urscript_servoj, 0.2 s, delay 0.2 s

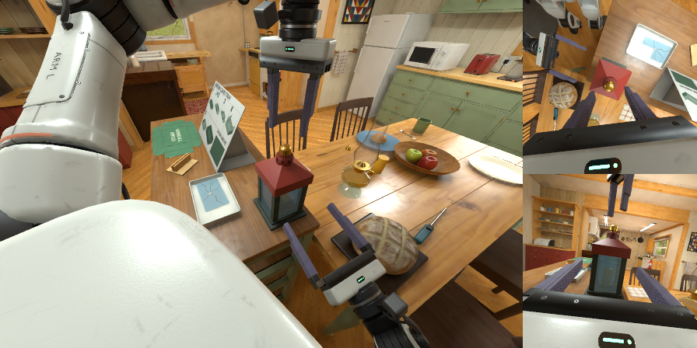R joints 23 25 -64 105 -13 10 -134, 400 150 126, 33 93 17, 94 -33 0, 128. L joints -43 133 64 90 121 -100 -130, 449 286 313, 0 0 -100, -19 98 0, 70. Torso joints 404. Base. Head 45 41. Camera 130 59 501, 53 53 -66, 70 -71 0
servoj([0.4057, 0.4302, -1.1133, 1.8264, -0.2292, 0.1734, -2.3459]) # right
rq_move(0) # right
servoj([-0.7471, 2.3175, 1.1155, 1.5747, 2.1053, -1.7519, -2.2764]) # left
rq_move(116) # left
set_torso([0.404])
set_base([0.000, 0.000, 0.0000])
set_head([0.7802, 0.7218])

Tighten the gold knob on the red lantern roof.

servoj([0.3962, 0.5290, -1.0942, 1.9357, -0.2203, 0.1608, -2.3147]) # right
servoj([-0.7266, 2.3342, 1.1231, 1.5374, 2.1224, -1.7875, -2.2898]) # left
set_base([0.000, 0.000, 0.0001])
set_head([0.7786, 0.7213])
